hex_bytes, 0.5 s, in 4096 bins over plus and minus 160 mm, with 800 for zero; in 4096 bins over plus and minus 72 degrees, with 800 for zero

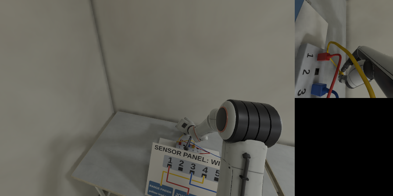R 303 771 623, 45 82 36, -61 -1 79, 1, tips 21 51 176, 23 84 178, 10 63 91, -14 60 81, -31 59 73. Base. Camera 815, 0 58 81, 100 0 0

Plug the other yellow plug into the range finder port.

8028405EA6C18E47B0FFF8098367F280C7C47E88018157E97FC80D7F77F880E7F2800800800
